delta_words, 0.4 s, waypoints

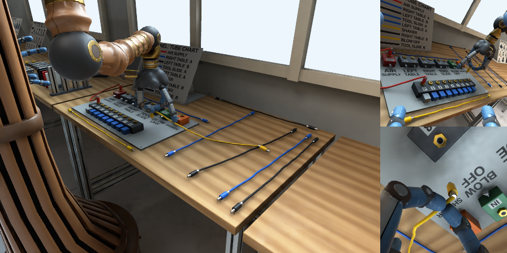R -146 418 997, 0 100 0, 70 0 71, 0, tips 0 -9 166, 121 0 174, 0 9 166, -120 0 174. L -664 261 1172, 98 -2 19, 5 -95 -32, 195, tips 0 110 179, 110 0 179, 0 -109 179, -109 0 179. Camera 505, 0 44 90, 100 0 0

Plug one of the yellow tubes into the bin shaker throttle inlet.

R right 0 open 1t500507494i500500500m500490494r500500500 L right 0 tipaway 0t500501500i500500500m500500500r499500500
